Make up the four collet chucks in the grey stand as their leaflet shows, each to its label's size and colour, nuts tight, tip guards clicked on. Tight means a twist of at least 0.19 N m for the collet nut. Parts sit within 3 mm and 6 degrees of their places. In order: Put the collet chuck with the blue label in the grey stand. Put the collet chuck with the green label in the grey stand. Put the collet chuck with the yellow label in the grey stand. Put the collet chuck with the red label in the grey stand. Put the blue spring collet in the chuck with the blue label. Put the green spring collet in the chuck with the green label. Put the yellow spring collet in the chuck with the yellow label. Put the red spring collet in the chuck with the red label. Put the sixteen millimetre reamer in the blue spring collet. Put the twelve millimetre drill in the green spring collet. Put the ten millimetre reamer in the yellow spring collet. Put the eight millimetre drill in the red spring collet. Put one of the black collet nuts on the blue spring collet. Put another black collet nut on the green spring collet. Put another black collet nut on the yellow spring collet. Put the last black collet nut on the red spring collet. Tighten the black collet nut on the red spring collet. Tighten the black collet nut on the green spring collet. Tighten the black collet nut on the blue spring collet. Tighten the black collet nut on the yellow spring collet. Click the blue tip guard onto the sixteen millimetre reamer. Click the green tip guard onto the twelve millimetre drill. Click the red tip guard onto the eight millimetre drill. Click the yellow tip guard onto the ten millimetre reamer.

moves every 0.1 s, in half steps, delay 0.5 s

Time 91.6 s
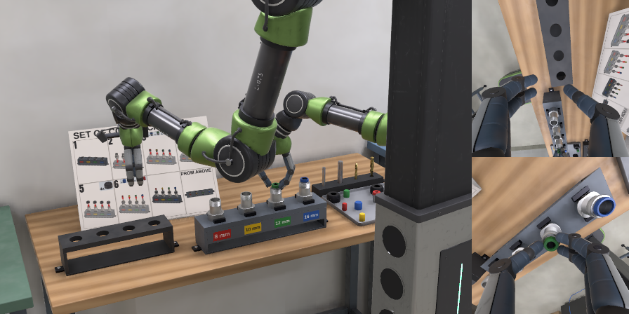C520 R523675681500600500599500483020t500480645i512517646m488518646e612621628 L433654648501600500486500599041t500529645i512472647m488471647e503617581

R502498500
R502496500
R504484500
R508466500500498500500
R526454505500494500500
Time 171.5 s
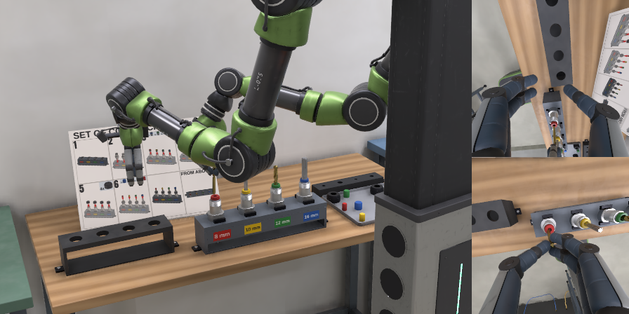C520 R482657662505600506594494534000t500492645i512508647m488504645e577609637 L433654648501600500486500599041t500529645i512472647m488471647e504617581

hold
R502502500504500496500
hold
R504502500
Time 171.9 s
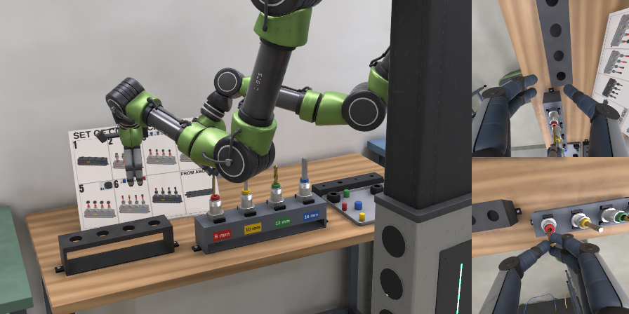C520 R482657662505600506594493534000t500492645i512508647m488504645e577609637 L433654648501600500486500599041t500529645i512472647m488471647e504617581

R504504500
R504506498
R502508498
R502510498
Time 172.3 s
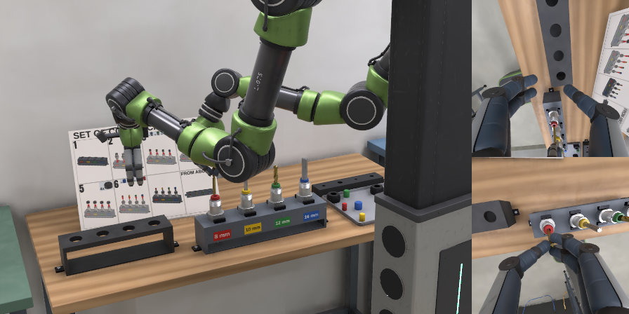C520 R482657662508599508593490534000t500492645i512508647m488504645e576609637 L433654648501600500486500599041t500529645i512472647m488471647e504617581

R502512500
R502512500
R504512500
R504512500
